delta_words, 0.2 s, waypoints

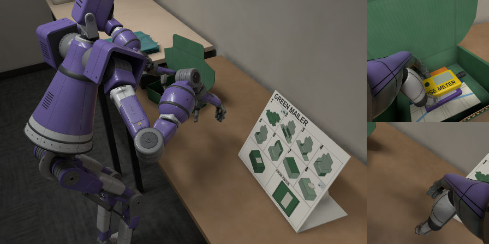R 33 885 1296, -15 99 0, 93 14 35, 76, tips 15 1 124, 21 92 126, 4 92 125, -13 93 121. L -112 975 1676, 25 93 -26, -81 6 -59, 44, tips 15 -15 125, 21 -74 126, 4 -73 125, -12 -73 122. Base. Camera 1818, -4 57 82, 100 7 0

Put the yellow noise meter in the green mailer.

R right 0 close 1t500500500i500500500m500500500r500500500 L left 1 down 7 close 15t502473494i500516496m500508497r501502499
